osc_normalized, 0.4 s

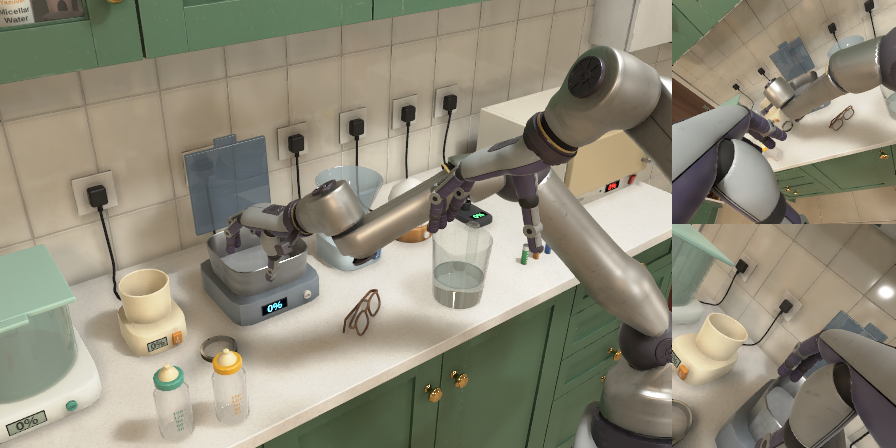R 732 -234 161, 31 -17 -94, 85 -39 35, 77, tips 16 3 138, 26 94 138, 6 98 138, -11 31 88. L 319 -31 387, 0 0 -100, -92 39 0, 106, tips 17 12 136, 28 -115 137, 5 -116 138, -18 -116 134. Camera 354 758 832, 18 -85 -50, -98 -21 -1

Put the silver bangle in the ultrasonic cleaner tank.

[0.056, 0.377, -0.348, 0.128, 0.314, 0.254, -0.37, 0.002, -0.072, -0.005, -0.008, -0.090, 0.000, 0.000, -0.091, 0.001, 0.000, 0.000, 0.000, 0.000, 0.000, 0.000, 0.000, 0.000, 0.000, -1.00, 0.000, 0.000, 0.000, 0.000, 0.000, 0.000, 0.000, 0.000, 0.000, 0.000, 0.000, 0.000]
